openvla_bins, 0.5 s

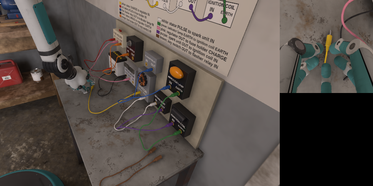R -270 -45 889, 17 26 95, 81 52 -28, 28, tips 0 -22 146, 20 -6 146, 13 18 146, -13 18 146, -21 -6 146. Base. Camera 553, 5 -80 -59

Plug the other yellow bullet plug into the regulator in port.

129 126 132 133 135 128 45 128 128 128 128 128 128 128 128 128 128 128 128 128 128 128 128 128 128
